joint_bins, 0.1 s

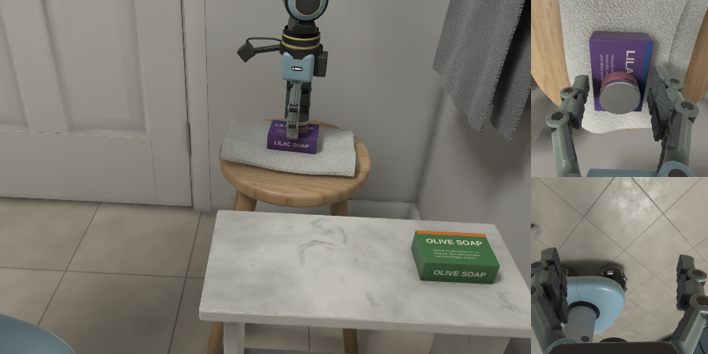R joints 52 0 39 0 -87 0, 628 -243 677, -1 0 -100, 0 -100 0, 104. L joints -24 53 45 87 -45 -15, 82 714 515, 0 0 -100, -62 79 0, 62. Torso joints 359. Camera 645 97 955, -60 58 -56, 68 73 4

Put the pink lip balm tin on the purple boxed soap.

128 128 128 128 128 128 255 125 129 130 130 129 129 152 128
